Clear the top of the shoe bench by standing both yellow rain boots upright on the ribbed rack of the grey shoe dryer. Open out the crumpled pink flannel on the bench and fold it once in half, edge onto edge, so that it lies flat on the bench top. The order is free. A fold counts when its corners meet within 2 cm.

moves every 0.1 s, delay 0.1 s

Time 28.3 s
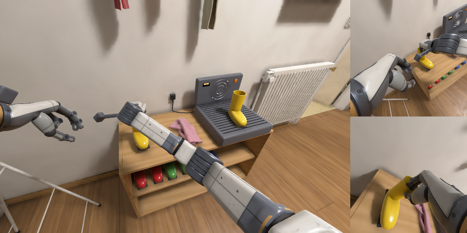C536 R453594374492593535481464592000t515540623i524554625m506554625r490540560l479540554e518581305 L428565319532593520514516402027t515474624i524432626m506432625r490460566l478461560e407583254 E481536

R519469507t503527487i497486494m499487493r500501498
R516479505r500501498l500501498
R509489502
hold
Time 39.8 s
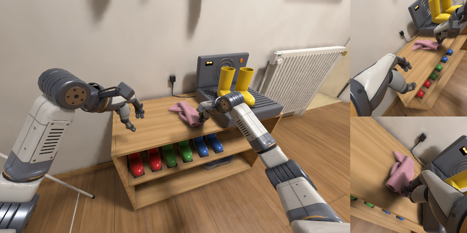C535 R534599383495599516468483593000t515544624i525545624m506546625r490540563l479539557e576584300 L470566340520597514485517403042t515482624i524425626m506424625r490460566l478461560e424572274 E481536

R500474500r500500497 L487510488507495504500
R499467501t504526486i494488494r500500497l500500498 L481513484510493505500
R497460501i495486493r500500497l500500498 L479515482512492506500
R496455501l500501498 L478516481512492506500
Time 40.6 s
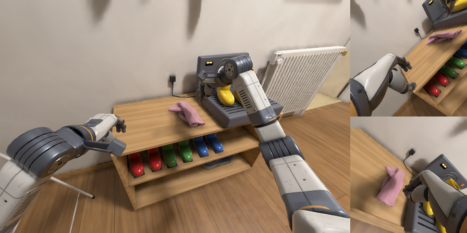C535 R532568384494599516468483593000t515545623i524549625m506549625r490540558l479540553e569569311 L456576329502591540498541409042t515482624i524425626m506424625r490460566l478461560e412586256 E481536

R461472490t502511495i498494497m499495497
R454484487t501501499i500498499m499500500l500501498
R449492485t501498500i500500499m500501501r500501499
R449495484i501500500m500501501r500501501l500500501
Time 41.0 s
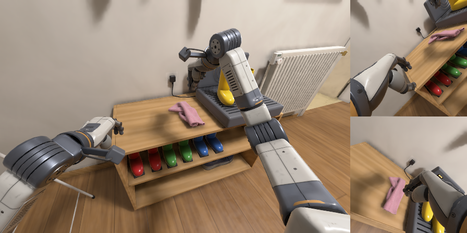C535 R516555379495599516467483593000t515546623i524550625m505549624r490541557l478541552e558561316 L455576328501591542499542409042t515482624i524425626m506424625r490460566l478461560e411586254 E481536

R455495486r500500502l501499502
R467497489i500499500m500501500r500500503
R480498493t500499500i499499500l501499502
R491499497r500500501
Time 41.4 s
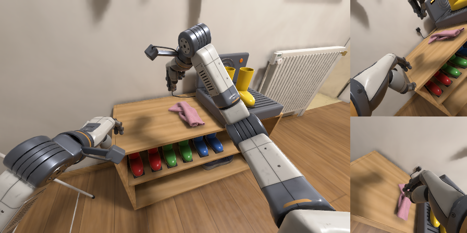C535 R497553373495599516468483593000t516545623i525551625m505549625r490542559l479541553e546559317 L455576328501591542499542409042t515482624i524425626m506424625r490460566l478461560e411586254 E481536

R498500500r500500501
hold
hold
R509507502t500497500i500501500m499503501l500500501
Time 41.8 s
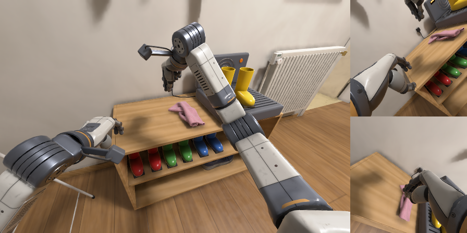C535 R495553372494599516467483593000t515544623i525551626m505550625r490542560l479540555e545558317 L455576328501591542498542409042t515482624i524425626m506424625r490460566l478461560e411586254 E481536

R519516505t500488501i502509501m500511502r500500502l500500502
R529525508t500479501i501519501m500520502r500499505l500500503
R536531510t500479501i500515500m501520500l500500503
R539533511i500513499r500499503
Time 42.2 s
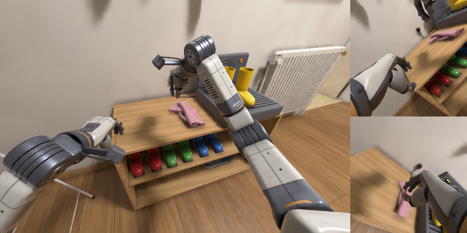C535 R504560375494599516467483593019t515530624i526563627m505564626r490541564l479540557e551564316 L455576328501591542498542409042t515482624i524425626m506424625r490460566l478461560e411586254 E481536

R540533510t500494500i499507499
R541534510t500499500i499505500m501501500r500500501l500499501
R540534510e531515483
R537534510i499500500
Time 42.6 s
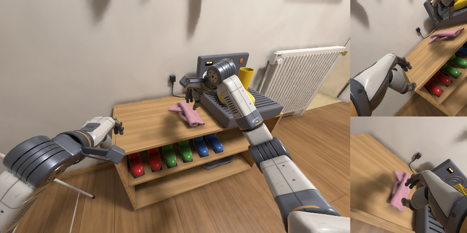C535 R522575380494598516467483593037t515521624i525572626m506573626r490540566l478540559e565573311 L455576328501591542498542409042t515482624i524425626m506424625r490460566l478461560e411586254 E481536

R532534509t500501501m500499500
R523533507
R515533505
R507530504
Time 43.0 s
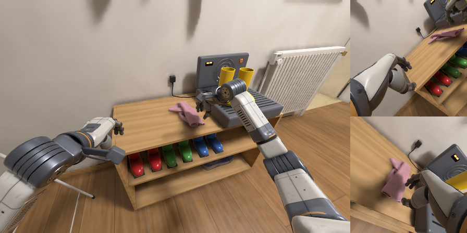C535 R534590384494599516468483593036t515521624i524572626m506572626r490541566l478539559e574579304 L455577328501591542498542409042t515482624i524425626m506424625r490460566l478461560e411587254 E481536

R503527503
R501520501
R500514500
R500507500
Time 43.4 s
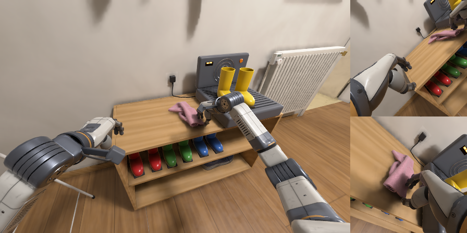C535 R535600385494599516468483593035t515522625i524572626m506572626r490541566l478539559e576584301 L455577328501591542498542409042t515482624i524425626m506424625r490460566l478461560e411587254 E481536

hold
hold
Rt500505500i500494500m500494500
hold
Rt500505500i500494500m500494500
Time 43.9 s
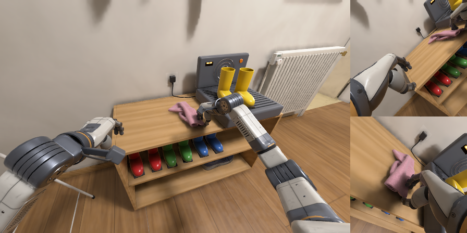C535 R535601385494598516468483593031t515523625i524570626m506569626r490541566l478539559e576584300 L455577328501591542498542409042t515482624i524425626m506424625r490460566l478461560e411587254 E481536

Rt500505500i500493500m500494500
Rt500505500i500493500m500494500
Rt499505500i499493500m500494500
Rt499505499i499492499m500494499
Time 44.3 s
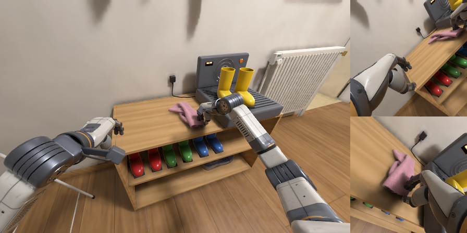C535 R535601385495598516468483593018t516529625i524563626m506561626r490541566l478539559e576584300 L455577328501591542499542409042t515482624i524425626m506424625r490460566l478461560e411587254 E481536

Rt500505499i499492499m500494499
Rt500505500i500492499m500494500
Ri500493499m500495500
Rt500505500i500493499m500495500
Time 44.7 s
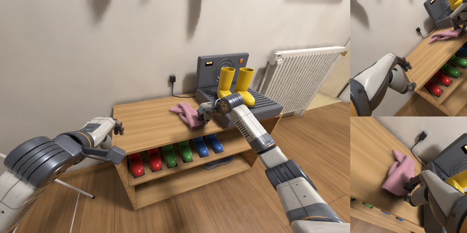C535 R535601385494598516468483593009t515532625i524556626m506555626r490541566l478539559e576584300 L455577328501591542499542409042t515482624i524425626m506424625r490460566l478461560e411587254 E481536

Rt500508499i499492499m500494499
Rt500504499i499495499m500493499
Rt500506499m500497499
Rt501518495i497490497m499492496r500500499l501500499
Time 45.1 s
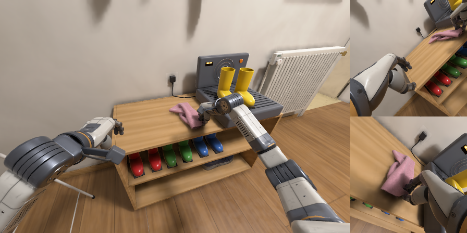C535 R535601385494598517468483593006t515531626i525553627m506552627r490541566l478539559e576584300 L455577328501591542499542409042t515482624i524425626m506424625r490460566l478461560e411587254 E481536

Rt502530489i496485494m499487492r500500497l501500497
Rt504537484i494481492m499483490
Rt504537483m498483490r500500497
R500498500r500500497l500500498
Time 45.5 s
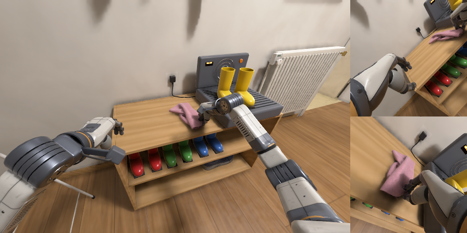C535 R535601385495598517468483593002t516534626i527551626m506552626r491540563l479539557e576584300 L455577328501591542499542409042t515482624i524425626m506424625r490460566l478461560e411587254 E481536

R499491500m498483490l500501498
R498483500t503537483m498483490r499500497l501501498
R498477500r499500497l500501498
R499477500l500501498
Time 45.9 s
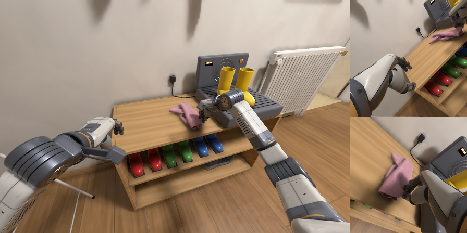C535 R535596385495599516468483593001t517534626i528550626m507551626r490540560l479540554e575583301 L455577328501591542499542409042t515482624i524425626m506424625r490460566l478461560e411587254 E481536

R499481500r500501497l500500498
R499487500l500501498
hold
Rr500501499
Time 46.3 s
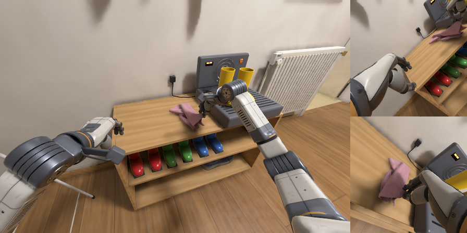C535 R534589385495599516468483593001t517534626i528550626m506551626r490541557l478541552e574579304 L455577328501591542498542409042t515482624i524425626m506424625r490460566l478461560e411587254 E481536

hold
R500500500r500502499
R499494500
R499484500
R497472501
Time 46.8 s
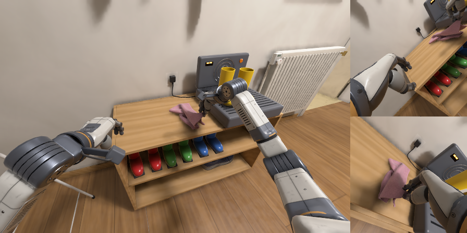C535 R534587385495598516468483593001t517534626i528550626m506551626r490543556l478542551e574579304 L455577328501591542498542409042t515482624i524425626m506424625r490460566l478461560e411587254 E481536

R496460502
R493453502
R489452500
R480458496
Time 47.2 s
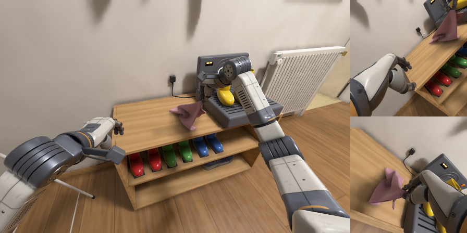C535 R532570385495599516468483593001t517534626i528550626m506551626r490543556l478542551e570571310 L455577328501591542499542409042t515482624i524425626m506424625r490460566l478461560e411587254 E481536

R468468492
R459479488
R455488486
R454493485
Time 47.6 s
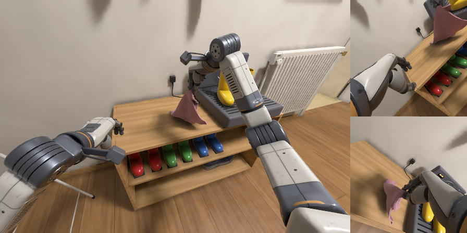C535 R517557381495599516468483593001t517534626i528550626m506551626r490543556l478542551e560562315 L455577328501591542499542409042t515482624i524425626m506424625r490460566l478461560e411587254 E481536

R453494485
R459495487
R469496490
R482498494
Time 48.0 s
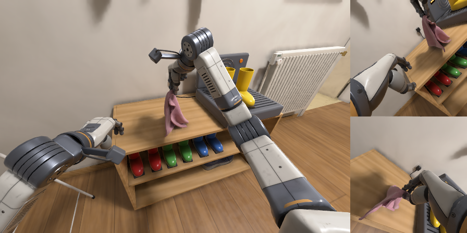C535 R499555375495599516468483593001t517534626i528550626m506551626r490543556l478542551e549560317 L455577328501591542499542409042t515482624i524425626m506424625r490460566l478461560e411587254 E481536

R492499497
hold
hold
hold
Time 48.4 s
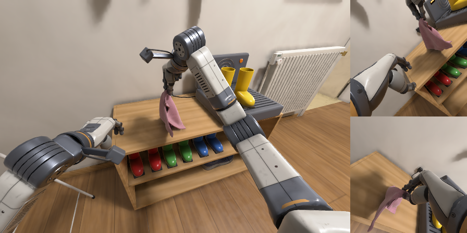C535 R495554373495599516467483593001t517534626i528550626m506551626r490543556l478542551e546560317 L455577328501591542498542409042t515482624i524425626m506424625r490460566l478461560e411587254 E481536

hold
hold
hold
hold
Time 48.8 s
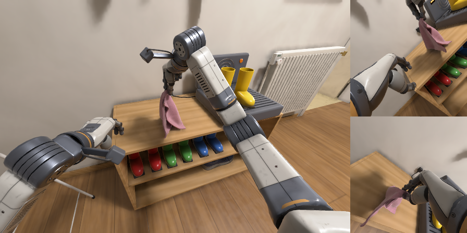C535 R496554373494599516467483593001t517534626i528550626m506551626r490543556l478542551e546560317 L455577328501591542499542409042t515482624i524425626m506424625r490460566l478461560e411587254 E481536

hold
hold
hold
hold
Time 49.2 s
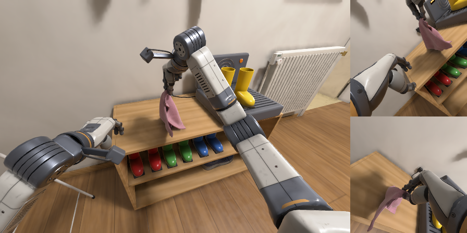C535 R496554373494599516467483593001t517534626i528550626m506551626r490543556l478542551e546560317 L455577328501591542499542409042t515482624i524425626m506424625r490460566l478461560e411587254 E481536

hold
hold
hold
hold
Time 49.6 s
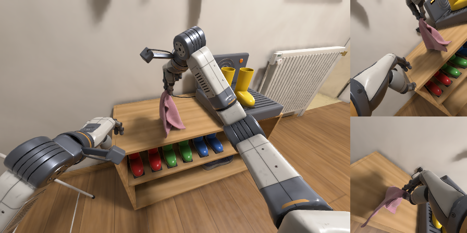C535 R496554373494599516467483593001t517534626i528550626m506551626r490543556l478542551e546560317 L455577328501591542499542409042t515482624i524425626m506424625r490460566l478461560e411587254 E481536

hold
hold
hold
R506508504 Lt500495500i500505500m500504500
R512517508
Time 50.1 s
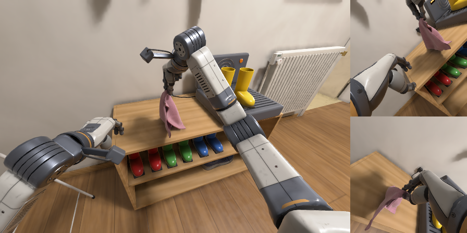C535 R496554373494599516467483593001t517534626i528550626m506551626r490543556l478542551e546560317 L455577328501591542499542409042t515482624i524425626m506424625r490460566l478461560e411587254 E481536

R520527512 Lt500495500i500506500m500504500
R525532515 L501501501t500496500m500504500
R530535517 L510505503503499500500t500494499i500504499r500500499l501500499
R531533517 L520511505507498500500t500499500i500501500r500499500l501500500
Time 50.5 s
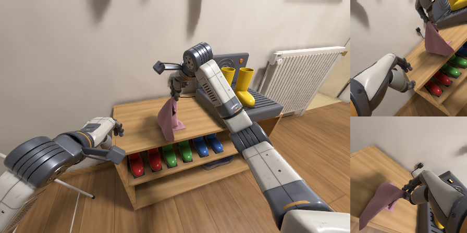C535 R504565379494599516468483593001t517534626i528550626m506551626r490543556l478542551e553567315 L455577328501591542498542409031t515476624i524431626m506429625r490460566l478461560e411587254 E481536

R533531517 L532518508512497500500t500494498i500503499m500502499r500500499l500500499
R533529516e523510491 L540522510516496500500t500502500i500499500m500501500r500500501l500500501
R527523513 L545524510517496501500
R519516509 L546524511517496501500
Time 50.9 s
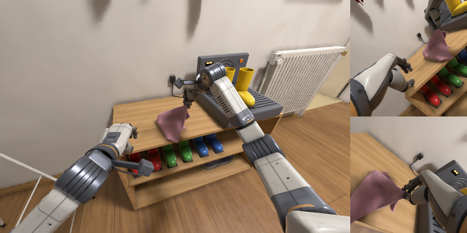C535 R517578386494599516467483593001t517534626i528550626m506551626r490543556l478542551e562573312 L467584332498583556502556417023t515471623i524434625m506432624r490460566l479461559e420596254 E481536

R509507505 L545523512516496500500t500501501
L545524512514497500500e537518499
R500500500 L544523514510498501500e535510504
L542522515506499501500e535505508
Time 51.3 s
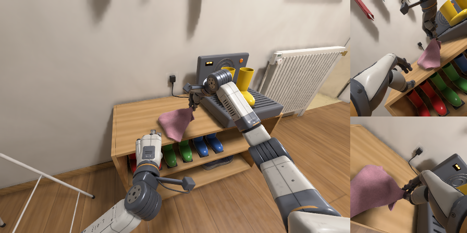C535 R522582389494599516468483593001t517534626i528550626m506551626r490543556l478542551e565574310 L487594338494568573506573432028t515475624i524432625m506432625r490460566l479461560e437606254 E481536

L533517512
L523512509
L511506505
L503502502
